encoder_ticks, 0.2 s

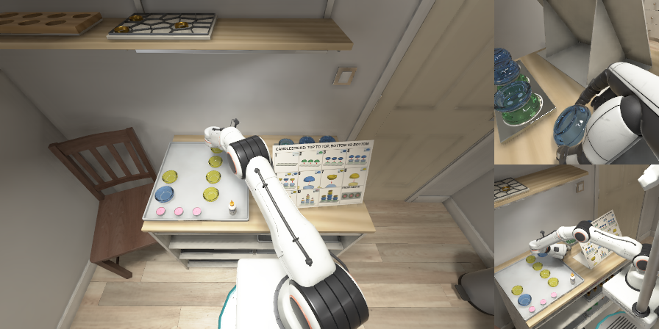R joints -26 72 56 -78 110 161, 713 74 37, 45 -52 -72, -77 -64 -1, 51, tips 21 17 176, 21 114 178, 9 64 89, -14 61 79, -31 59 72. Torso joints 586. Base. Head 0 50. Camera 19 158 828, 64 0 -77, 0 -100 0
1754,2863,2680,1158,3295,3878,51,21,17,176,21,114,178,9,64,89,-14,61,79,-31,59,72,586,0,0,2048,2047,2622

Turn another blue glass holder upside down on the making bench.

1761,2855,2679,1192,3287,3845,35,22,29,176,22,101,177,9,63,89,-14,61,79,-31,59,72,586,0,0,2048,2047,2622
